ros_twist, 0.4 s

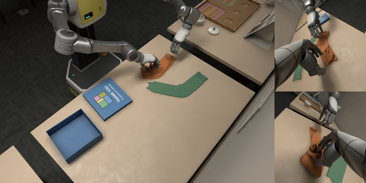R 679 -22 49, 6 13 -99, 44 89 14, 49, tips 13 18 134, 25 83 135, 6 83 135, -12 83 131. L 714 200 82, 0 0 -100, -11 99 0, 51, tips 13 -17 134, 25 -85 136, 6 -85 135, -11 -85 131. Base. Camera 1262 -789 1144, -38 43 -82, 73 68 1

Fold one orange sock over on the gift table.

right_twist: {linear: {x: 0.001, y: 0.000, z: 0.008}, angular: {x: 0.18, y: -0.08, z: 0.00}}
right_gripper: {position: 0.048}
right_thumb: {thumb_x: 0.000, thumb_y: 0.003, thumb_z: 0.000}
right_index: {index_x: 0.000, index_y: 0.000, index_z: 0.000}
right_middle: {middle_x: 0.000, middle_y: 0.000, middle_z: 0.000}
right_ring: {ring_x: 0.000, ring_y: 0.000, ring_z: 0.000}
left_twist: {linear: {x: 0.000, y: 0.000, z: 0.000}, angular: {x: 0.00, y: 0.00, z: 0.00}}
left_gripper: {position: 0.052}
left_thumb: {thumb_x: 0.000, thumb_y: 0.000, thumb_z: 0.000}
left_index: {index_x: 0.000, index_y: 0.000, index_z: 0.000}
left_middle: {middle_x: 0.000, middle_y: 0.000, middle_z: 0.000}
left_ring: {ring_x: 0.000, ring_y: 0.000, ring_z: 0.000}
cmd_vel: {linear: {x: 0.000, y: 0.000}, angular: {z: 0.000}}
